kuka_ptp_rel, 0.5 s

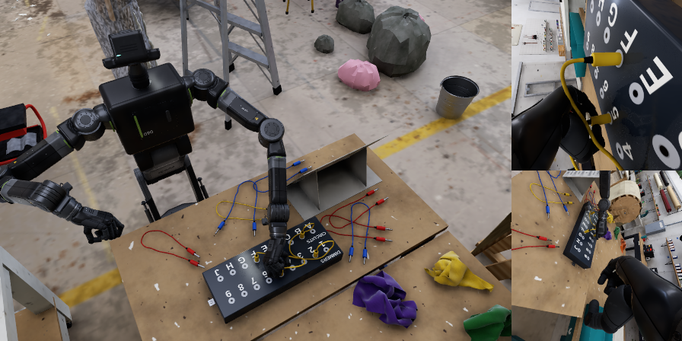R joints 60 74 -40 115 98 -68 -46, 434 -301 334, 41 -11 -91, 26 97 0, 17, tips 17 25 106, 17 69 107, 6 43 74, -10 40 66, -21 39 60. L joints 71 29 -99 56 98 -8 -74, 696 182 79, 71 18 -67, -26 97 -1, 2, tips 15 -34 105, 18 -58 108, 6 -45 62, -10 -43 56, -22 -41 51. Torso joints 382. Base. Camera 1174 -151 1365, -57 29 -77, 48 88 -3

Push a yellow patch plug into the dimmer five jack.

R: PTP_REL {A1 -0.13, A2 0.22, A3 0.05, A4 0.06, A5 0.16, A6 0.16, A7 -0.14}
R: GRIP(16.8)
L: PTP_REL {A1 6.53, A2 1.23, A3 -9.47, A4 5.34, A5 -13.47, A6 2.65, A7 21.37}
L: GRIP(17.6)
L: SET_thumb({thumb_x -2.5, thumb_y 26.8, thumb_z 9.4})
L: SET_index({index_x -5.5, index_y -28.5, index_z 10.5})
L: SET_middle({middle_x 0.1, middle_y 1.3, middle_z 10.3})
L: SET_ring({ring_x 0.5, ring_y 2.1, ring_z 10.3})
L: SET_little({little_x 0.5, little_y 2.2, little_z 8.2})
